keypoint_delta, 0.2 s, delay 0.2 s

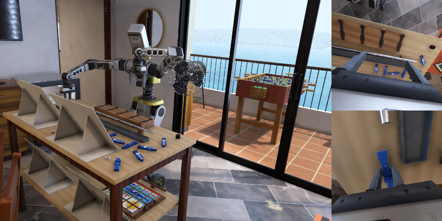R -793 576 2067, 0 100 0, -60 0 -80, 27. L -173 321 1662, 0 100 0, 76 0 -65, 110. Base. Camera 610, 1 29 96, 100 -5 0

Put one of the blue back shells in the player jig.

R568452466483500480520500519 L500500500 B500500500
